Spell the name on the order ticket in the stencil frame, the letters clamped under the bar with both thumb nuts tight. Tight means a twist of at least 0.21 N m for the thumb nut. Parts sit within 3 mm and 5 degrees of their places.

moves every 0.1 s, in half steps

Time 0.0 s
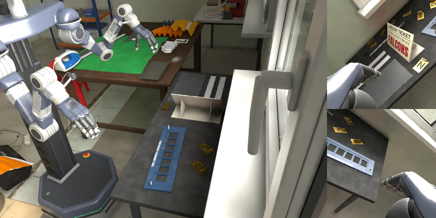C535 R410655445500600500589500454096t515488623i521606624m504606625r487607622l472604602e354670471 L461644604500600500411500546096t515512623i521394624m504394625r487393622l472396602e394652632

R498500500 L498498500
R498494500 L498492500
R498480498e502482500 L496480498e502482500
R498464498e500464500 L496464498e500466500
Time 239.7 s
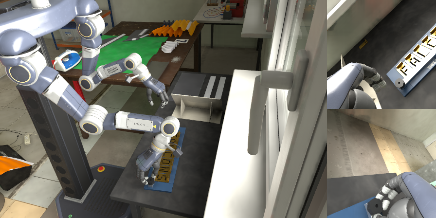C535 R468703421500600501411500454015t511530623i522566626m505556621r490543556l478542551e418650452 L476680517501600500409501542043t516483625i523424625m506424626r490460566l478461559e388661555

Rt502494500i500505500m500507501r500499501l500500501
Rt503485501i501513500m501520503r500498504l500499502
Rt504485501i502509500m501522503l501498505
Rt502490501m501515502r500499507l500499503
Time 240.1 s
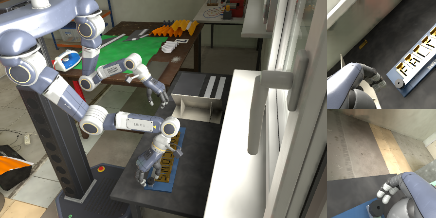C535 R468703420500600500411500455043t514517624i522577626m506574624r490541559l478540554e418649452 L476680516501600500409501542043t516483625i523424625m506424626r490460566l478461559e388661555

R498500500t501498500m500504501r500499505l501498503
Rt500502500r500499504l501498503
Rm500498500r500500502l501499503
Rm500499500r500500502
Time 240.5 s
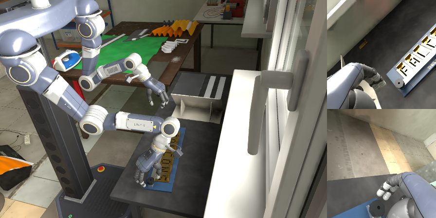C535 R468703420500600500411500454048t515515624i523578626m506578625r490540564l479538557e418649452 L476680517501600500409501542043t516483625i523424625m506424626r490460566l478461559e388661555

hold
R498492502l500500501
R496474502500500498500e500500512
R486460498e500498544
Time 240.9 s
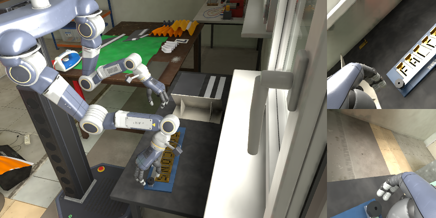C535 R468699420501600500411501454047t515516624i523578626m506578625r490540566l479538559e417650453 L476680517501600500409500542043t516483625i523424625m506424626r490460566l478461559e388661555

R458458488e486500568
R430460476e472508568
R404466465e454518550
R388474457e442526530
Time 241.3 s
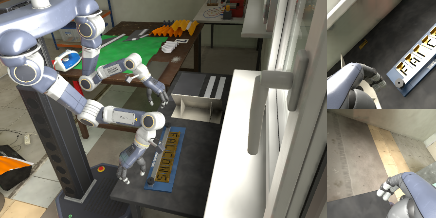C535 R451691414502600500411502454047t515516624i523578626m506578625r490540566l479538559e411652466 L476680517500600500409500542043t516483625i523424625m506424626r490460566l478461559e388661555

R394478457e446524516
R410480463e456518508
R434484474e470510506
R454490482e484504508
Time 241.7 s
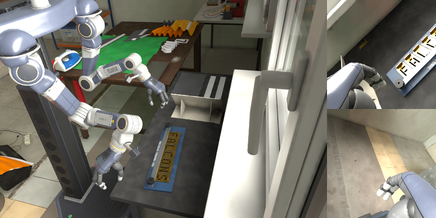C535 R434688407502600500411502454047t515516624i523578626m506578625r490540566l479538559e401656469 L476680517501600500409501542043t516483625i523424625m506424626r490460566l478461559e388661555

R476494490e494500506
R492498496e500500502
Re502500502
R498500500
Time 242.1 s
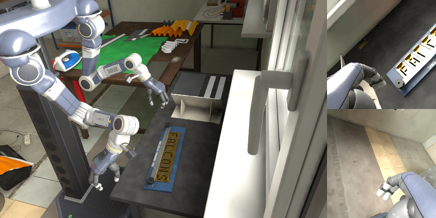C535 R432687406501600500411501454047t515516624i523578626m506578625r490540566l479538559e400656470 L476680517501600500409500542043t516483625i523424625m506424626r490460566l478461559e388661555

hold
hold
hold
hold
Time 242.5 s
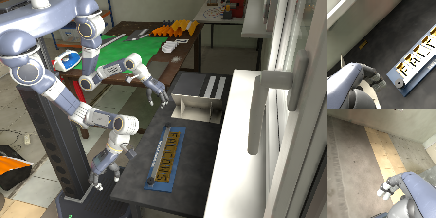C535 R432687406501600500411501454047t515516624i523578626m506578625r490540566l479538559e400656470 L476680517501600500409501542043t516483625i523424625m506424626r490460566l478461559e388661555

hold
hold
hold
hold
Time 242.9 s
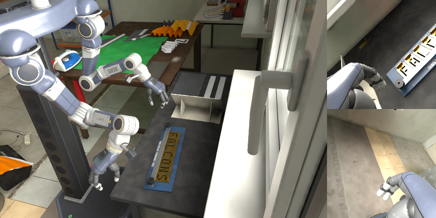C535 R432687406501600500411501454047t515516624i523578626m506578625r490540566l479538559e400656470 L476680517501600500409501542043t516483625i523424625m506424626r490460566l478461559e388661555

done
